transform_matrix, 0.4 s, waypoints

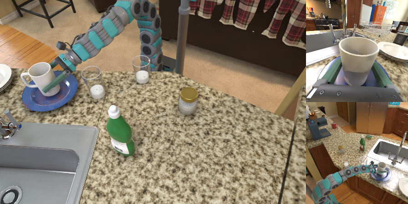R 656 -125 978, 91 -33 -27, -34 -94 1, 73. Camera 937 556 1570, -53 -34 -78, -50 87 -3
matrix: 0.259 -0.336 0.905 0.656 -0.086 -0.942 -0.325 -0.125 0.962 0.006 -0.273 0.978; gripper: 0.073

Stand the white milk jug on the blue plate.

matrix: 0.262 -0.336 0.905 0.656 -0.089 -0.942 -0.324 -0.128 0.961 0.005 -0.277 0.977; gripper: 0.063
